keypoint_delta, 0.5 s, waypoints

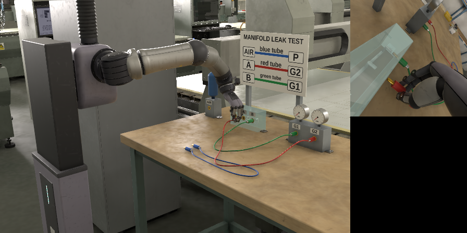R 232 518 1673, -5 99 15, 49 15 -86, 7, tips 12 27 105, 20 47 106, 4 46 105, -8 36 47. Base. Camera 569, -1 29 96, 100 4 0

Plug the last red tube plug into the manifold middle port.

R506501502504501495497499507t503521492i498489495m500492495r500500500 B500501500
